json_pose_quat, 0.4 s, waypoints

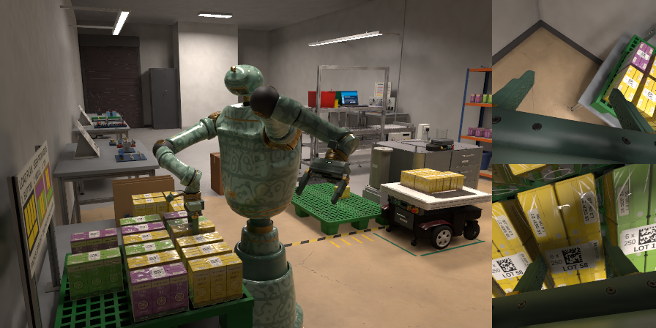R 373 50 271, 0 0 -100, -24 -97 0, 75. L 221 559 514, 74 16 -66, 21 -98 0, 110. Base. Camera 983 1283 838, -56 -80 -22, -82 58 0
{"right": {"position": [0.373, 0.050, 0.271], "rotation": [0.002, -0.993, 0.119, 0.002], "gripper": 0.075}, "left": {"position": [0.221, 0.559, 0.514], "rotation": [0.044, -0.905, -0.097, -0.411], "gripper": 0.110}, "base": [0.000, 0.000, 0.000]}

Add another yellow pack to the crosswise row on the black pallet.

{"right": {"position": [0.371, 0.049, 0.379], "rotation": [0.005, -0.993, 0.119, 0.000], "gripper": 0.063}, "left": {"position": [0.220, 0.559, 0.514], "rotation": [0.044, -0.905, -0.097, -0.412]}}
